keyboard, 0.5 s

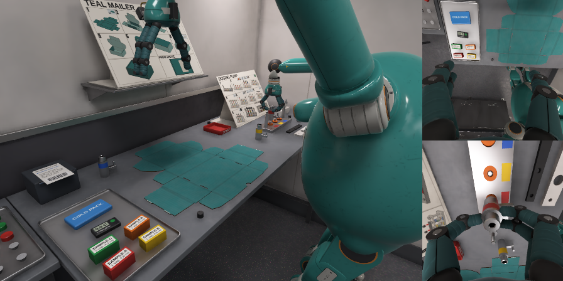R 326 367 1302, 1 100 -3, 79 -2 -61, 23, tips 0 -23 130, 12 18 131, -12 16 131. L -109 64 624, -1 100 0, 62 1 78, 126, tips 0 75 145, 12 -74 147, -12 -74 147. Base. Camera 461, 0 38 92, 100 0 0

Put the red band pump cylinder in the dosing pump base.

R> f18 s1 x15
